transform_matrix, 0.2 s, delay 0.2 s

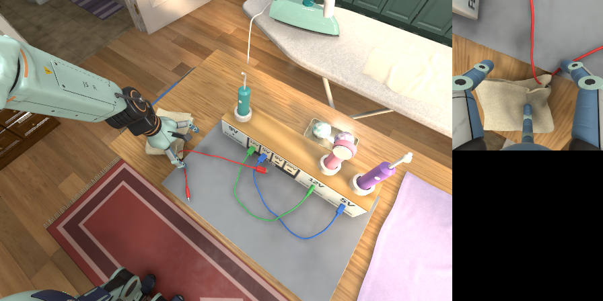R 570 46 35, 26 -16 -95, -91 30 -30, 118, tips 0 -69 147, 59 34 148, -55 32 148. Base. Camera 364 -270 661, 37 25 -89, 51 -86 -3
matrix: -0.336 -0.906 0.258 0.570 -0.940 0.304 -0.157 0.046 0.064 -0.295 -0.953 0.035; gripper: 0.118; thumb: 0.000 -0.069 0.147; index: 0.059 0.034 0.148; middle: -0.055 0.032 0.148
base: 0.000 0.000 0.000

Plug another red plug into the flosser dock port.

matrix: -0.330 -0.905 0.270 0.571 -0.942 0.295 -0.162 0.046 0.067 -0.308 -0.949 0.025; gripper: 0.142; thumb: 0.000 -0.071 0.147; index: 0.082 0.049 0.138; middle: -0.084 0.046 0.138
